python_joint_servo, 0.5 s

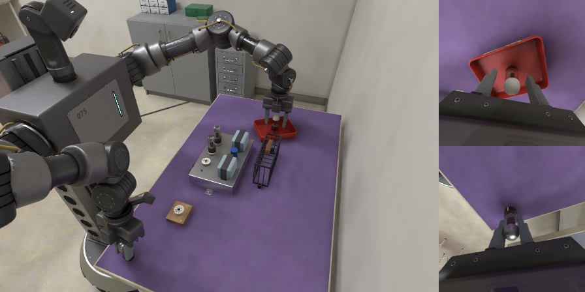R joints 127 30 -128 141 -68 13 -70, 363 -294 51, -4 -24 -97, 99 -17 0, 25. L joints 113 28 -132 67 -70 30 35, 633 375 53, 0 0 -100, 100 -3 0, 61. Torso joints 580. Camera 722 -500 700, -27 69 -67, 94 34 -3
right.servo_j([2.219, 0.518, -2.232, 2.461, -1.190, 0.223, -1.221])
right.gripper.move(0.025)
left.servo_j([1.978, 0.492, -2.304, 1.169, -1.216, 0.531, 0.611])
left.gripper.move(0.061)
torso.move(0.580)

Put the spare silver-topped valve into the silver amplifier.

right.servo_j([2.330, 0.526, -2.210, 2.469, -1.192, 0.326, -1.305])
right.gripper.move(0.000)
left.servo_j([2.066, 0.456, -2.315, 1.134, -1.300, 0.611, 0.566])
torso.move(0.579)
